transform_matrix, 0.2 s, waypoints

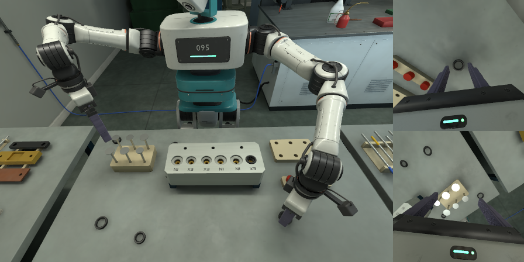R 419 -356 227, 0 0 -100, -71 -71 0, 128. L 607 287 41, 0 0 -100, 78 -63 0, 59. Base. Camera 861 58 664, -70 -11 -71, -9 99 -7
right matrix: 0.708 -0.706 -0.003 0.419 -0.706 -0.708 0.003 -0.356 -0.005 0.000 -1.000 0.227; gripper: 0.128
left matrix: 0.630 0.776 0.002 0.607 0.776 -0.630 0.002 0.287 0.003 0.001 -1.000 0.041; gripper: 0.059
base: 0.000 0.000 0.000

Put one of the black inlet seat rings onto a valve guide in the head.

left matrix: 0.629 0.778 0.000 0.607 0.778 -0.629 0.002 0.287 0.002 -0.001 -1.000 0.041
